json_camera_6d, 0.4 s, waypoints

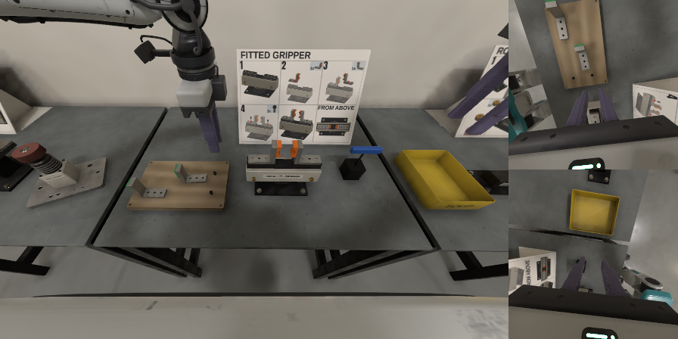R 422 -98 334, 0 61 79, -1 79 -61, 40. L -99 -68 430, 0 61 79, 2 -79 61, 25. Base. Head 0 52. Camera 1301, 0 -62 -79
{"right": {"position": [0.422, -0.098, 0.334], "rotation": [1.000, 0.008, -0.003, -0.008, 0.791, -0.612], "gripper": 0.040}, "left": {"position": [-0.099, -0.068, 0.430], "rotation": [-1.000, -0.010, 0.013, 0.016, -0.789, 0.614], "gripper": 0.025}, "base": [0.000, 0.000, 0.000], "head": [-0.001, 0.908]}

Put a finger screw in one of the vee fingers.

{"right": {"position": [0.422, -0.098, 0.334], "rotation": [1.000, 0.008, -0.004, -0.008, 0.791, -0.612], "gripper": 0.040}, "left": {"position": [-0.121, -0.030, 0.480], "rotation": [-1.000, -0.011, 0.010, 0.015, -0.789, 0.615], "gripper": 0.025}, "base": [0.000, 0.000, 0.000], "head": [-0.002, 0.906]}
